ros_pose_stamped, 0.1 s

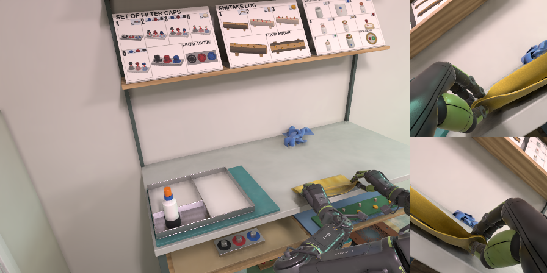R 557 -107 30, 80 7 -60, 59 5 80, 0, tips 16 43 123, 22 56 126, 6 53 124, -10 43 56, -22 42 51. L 566 110 30, 79 -13 -60, -59 9 -80, 0, tips 16 -42 123, 22 -57 126, 2 -53 124, -10 -43 56, -22 -42 51. Base. Camera -148 694 699, 88 -23 -41, -28 -95 -9
right_pose: {position: {x: 0.5574, y: -0.1069, z: 0.0297}, orientation: {x: 0.603, y: 0.659, z: 0.331, w: 0.304}}
right_gripper: {position: 0.0000}
right_thumb: {thumb_x: 0.0163, thumb_y: 0.0430, thumb_z: 0.1226}
right_index: {index_x: 0.0219, index_y: 0.0564, index_z: 0.1258}
right_middle: {middle_x: 0.0056, middle_y: 0.0531, middle_z: 0.1241}
right_ring: {ring_x: -0.0103, ring_y: 0.0432, ring_z: 0.0561}
right_little: {little_x: -0.0219, little_y: 0.0420, little_z: 0.0511}
left_pose: {position: {x: 0.5660, y: 0.1099, z: 0.0296}, orientation: {x: -0.581, y: 0.679, z: -0.343, w: 0.290}}
left_gripper: {position: 0.0000}
left_thumb: {thumb_x: 0.0159, thumb_y: -0.0418, thumb_z: 0.1226}
left_index: {index_x: 0.0221, index_y: -0.0574, index_z: 0.1255}
left_middle: {middle_x: 0.0023, middle_y: -0.0527, middle_z: 0.1239}
left_ring: {ring_x: -0.0100, ring_y: -0.0429, ring_z: 0.0560}
left_little: {little_x: -0.0219, little_y: -0.0421, little_z: 0.0507}
base: {forward: 0.0000, left: 0.0000, turn_left: 0.000}

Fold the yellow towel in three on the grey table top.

right_pose: {position: {x: 0.5532, y: -0.1075, z: 0.0260}, orientation: {x: 0.599, y: 0.654, z: 0.341, w: 0.311}}
right_thumb: {thumb_x: 0.0192, thumb_y: 0.0701, thumb_z: 0.1086}
right_index: {index_x: 0.0200, index_y: 0.0384, index_z: 0.1180}
right_middle: {middle_x: 0.0051, middle_y: 0.0401, middle_z: 0.1168}
right_ring: {ring_x: -0.0107, ring_y: 0.0427, ring_z: 0.0557}
right_little: {little_x: -0.0213, little_y: 0.0413, little_z: 0.0514}
left_pose: {position: {x: 0.5627, y: 0.1097, z: 0.0258}, orientation: {x: -0.576, y: 0.675, z: -0.352, w: 0.298}}
left_thumb: {thumb_x: 0.0197, thumb_y: -0.0711, thumb_z: 0.1070}
left_index: {index_x: 0.0198, index_y: -0.0387, index_z: 0.1174}
left_middle: {middle_x: 0.0051, middle_y: -0.0408, middle_z: 0.1162}
left_ring: {ring_x: -0.0103, ring_y: -0.0424, ring_z: 0.0564}
left_little: {little_x: -0.0214, little_y: -0.0418, little_z: 0.0509}
